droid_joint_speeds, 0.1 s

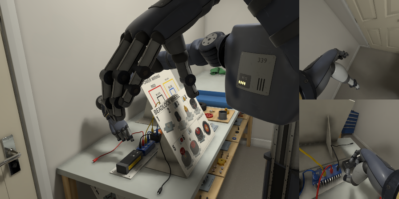R joints 49 71 -80 67 -44 85 85, 352 -437 85, -40 19 -90, 17 98 14, 13, tips 18 28 106, 17 66 107, 6 44 69, -10 41 60, -22 40 55. L joints 81 34 -33 97 53 -115 35, 575 236 503, 0 0 -100, -100 0 0, 96, tips 15 12 123, 21 -106 124, 4 -106 125, -13 -107 122, -28 -104 102. Torso joints 831. Camera 718 513 600, -42 -86 -31, -89 45 -4

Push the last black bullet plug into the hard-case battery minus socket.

[0.06, -0.01, 0.11, 0.17, -0.06, 0.01, -0.43, 0.87, 0.000, 0.000, 0.000, 0.000, 0.000, 0.000, 0.000, 0.000, 0.000, 0.004, -0.009, 0.011, 0.000, 0.000, 0.000, 0.00, 0.00, 0.00, 0.00, 0.00, 0.00, 0.00, 0.00, 0.000, 0.000, 0.000, 0.000, 0.000, 0.000, 0.000, 0.000, 0.000, 0.000, 0.000, 0.000, 0.000, 0.000, 0.000, 0.000]
